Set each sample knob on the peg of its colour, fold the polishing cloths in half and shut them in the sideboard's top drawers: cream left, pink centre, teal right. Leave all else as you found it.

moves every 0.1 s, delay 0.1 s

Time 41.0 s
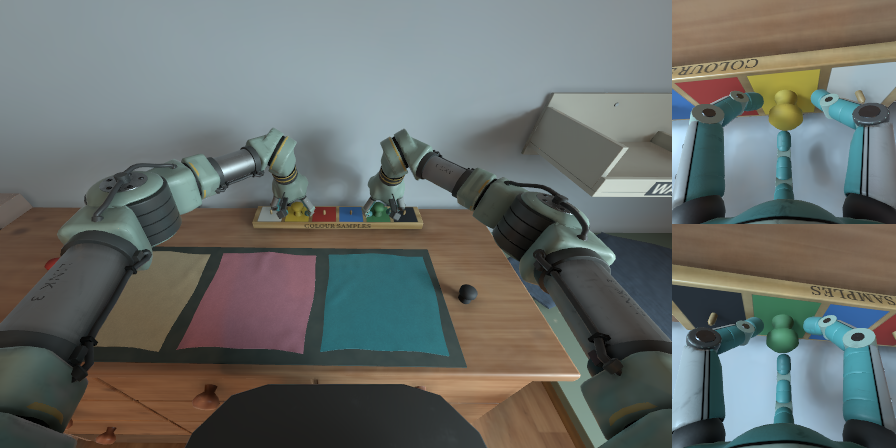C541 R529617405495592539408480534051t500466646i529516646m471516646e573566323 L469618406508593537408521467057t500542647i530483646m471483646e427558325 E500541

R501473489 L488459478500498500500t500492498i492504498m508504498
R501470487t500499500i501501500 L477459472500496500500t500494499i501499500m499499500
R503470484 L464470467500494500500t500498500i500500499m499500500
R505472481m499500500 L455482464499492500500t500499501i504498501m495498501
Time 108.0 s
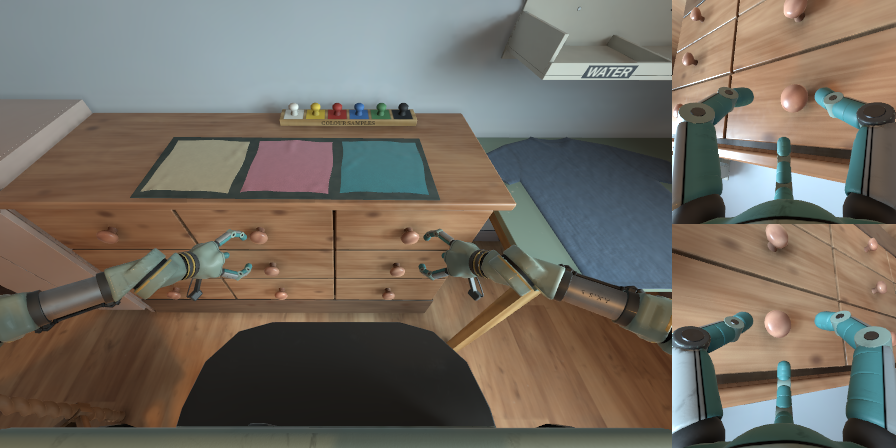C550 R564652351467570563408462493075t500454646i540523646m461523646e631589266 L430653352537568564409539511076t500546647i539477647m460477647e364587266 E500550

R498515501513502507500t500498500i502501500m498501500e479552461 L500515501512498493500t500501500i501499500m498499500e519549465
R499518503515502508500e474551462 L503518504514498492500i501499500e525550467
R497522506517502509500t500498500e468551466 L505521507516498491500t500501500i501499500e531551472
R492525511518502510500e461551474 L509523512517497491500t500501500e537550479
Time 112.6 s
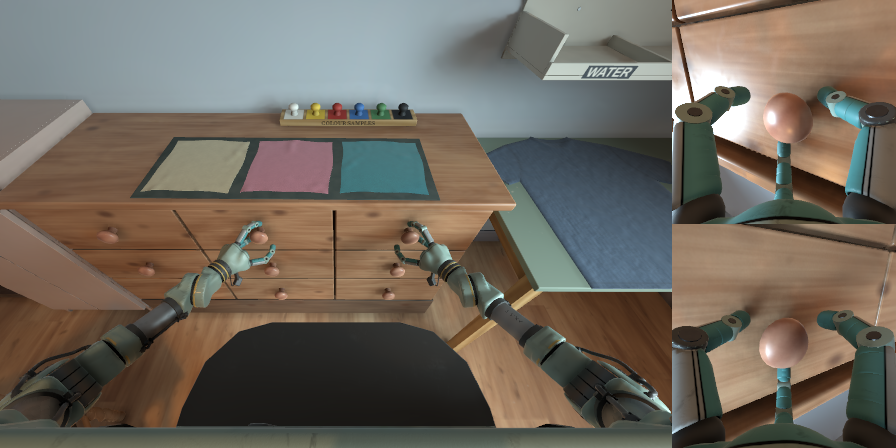C550 R556665374457525586419447475080t500452646i542524646m458524646e605623263 L438665375544526586419553526081t500548647i542476647m458476647e389621263 E500550

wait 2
Rt500499501 Lt500499500
Rm500499501
hold
Rt500503500i497498500m503497500 Lt500497500i497501500m503502500
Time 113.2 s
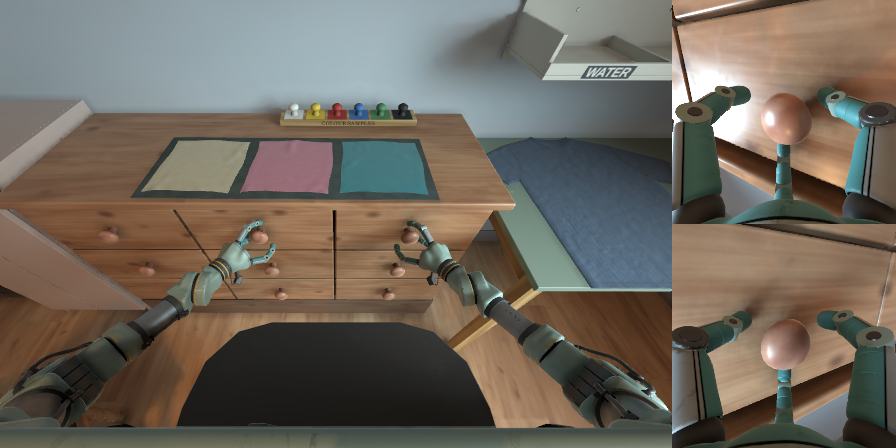C550 R556665375457526587419447475080t500453647i542524646m458525646e605623264 L438665376544526586419553526080t500548647i542476647m459475647e389621265 E500550

Rt500504500i496498500m504497500 Lt500495500i495502500m504503500
Rt500505500i496498500m504497500 Lt500495500m504503500
Rt500505500i496498500m504497500 Lt500495500i496503500m504503500
Rt500508500i493496500m506495500 Lt500492500i493504500m507504500
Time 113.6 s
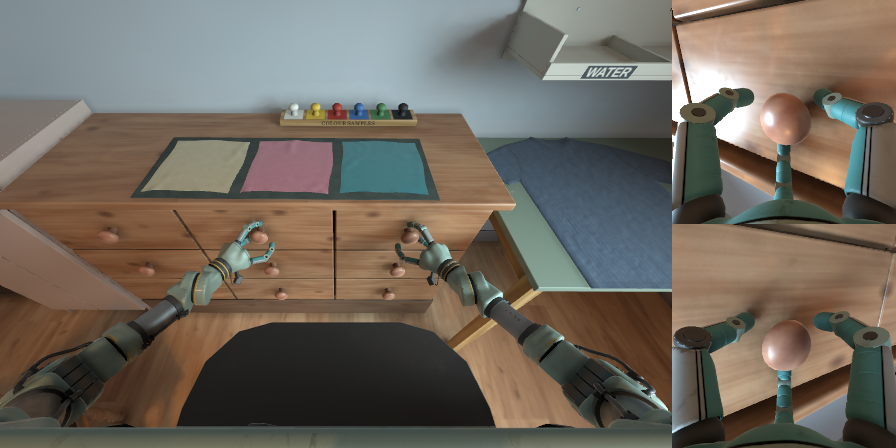C550 R556665375457526587419447476072t500457646i538522646m462523646e604623264 L437665376544526586419553526071t500543647i538478647m462478647e389621265 E500550

Rt500503500i496498500m503497500 Lt500497499i496502499m504502499
Rt500511497i485491496m514491496 Lt500488497i485509496m515509496
Rt500520494i476486491m525485491 Lt500480494i475514491m524514491
Rt500523493i473485489m527484489 Lt500500501i500500501m500500501
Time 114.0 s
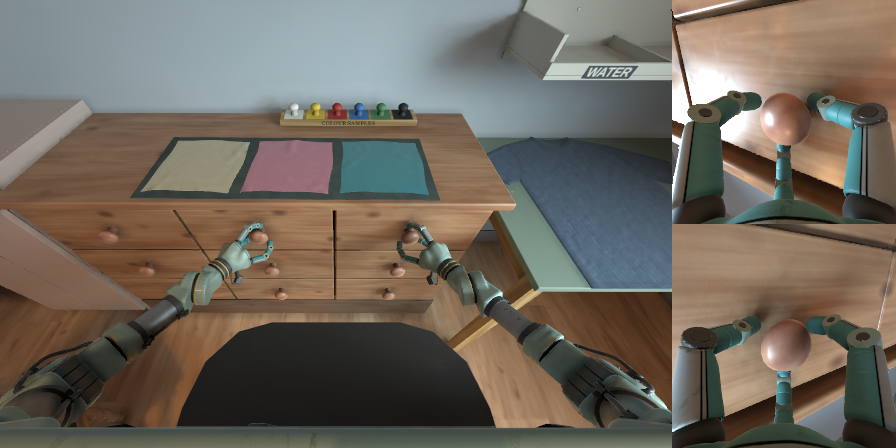C550 R556665375457525586419447475050t500467645i529517645m472516645e605623264 L438665376544526586419553526048t500533645i528484645m473484644e389621265 E500550

Rt500517494i475486489m522488490 Lt500503502i499501501m498499502
Rt500510498i479489493m516492494 Lt500495499i490506497m507504498
Rt500504499i486493496m510496497 Lt500486495i481511492m517510493
Rt500500501i490496498m506499499 Lt500502501i502499501m496497502
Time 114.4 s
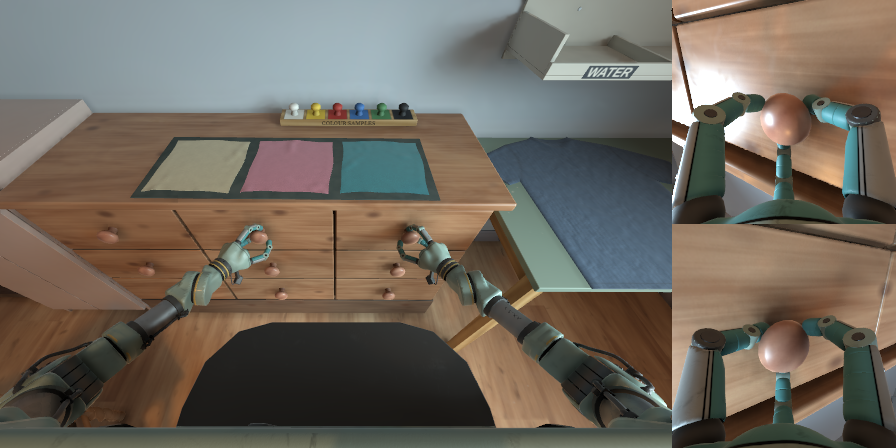C550 R555665375456525586419447475039t500475644i527515645m477512644e605622264 L438665375544526586419553526042t500530645i527484646m476487645e389621264 E500550

R500499499500500500500i491496498m505500499 L500498499m493495502
Lt500505503m492495503
Lt500502501i502499501m496498501
L501499499i501500500m499500500
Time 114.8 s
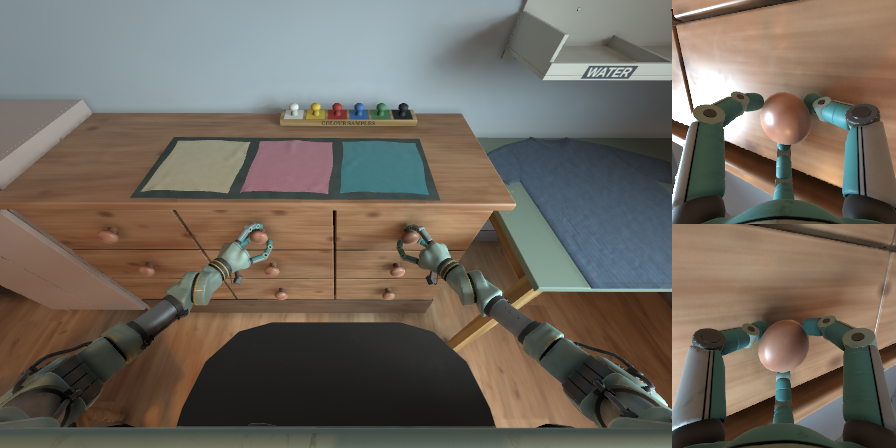C550 R555665375456525586419447474041t500473645i527515645m476513645e605622264 L438665376544526586419553526051t500534647i529483647m470483647e389621265 E500550

Li500501500m501501500
Rt500503499i489495497m509498497 Lt500494500i495503500m505503500
Rt500510496i480490492m517493493
Rt500515494i475487489m522490489 Lt500498499i497501499m503501499
Rt500514494m522490489 Lt500494497i491505496m508504496
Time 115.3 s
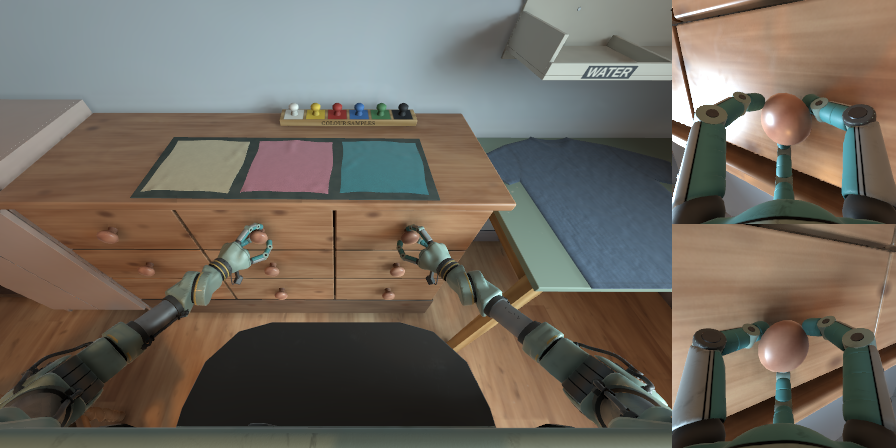C550 R555665375456526586419447474039t500474645i527515645m476513645e605622264 L438665376544526586419553526045t500530647i527484647m473485647e389621265 E500550

R501498499i476487488 Lt500488495i484509493m514508493
Lt500484494i480512491m518510492
Rm522491489 Lt500481493i476515488m521512490
Lt500481492i475515487m521512489
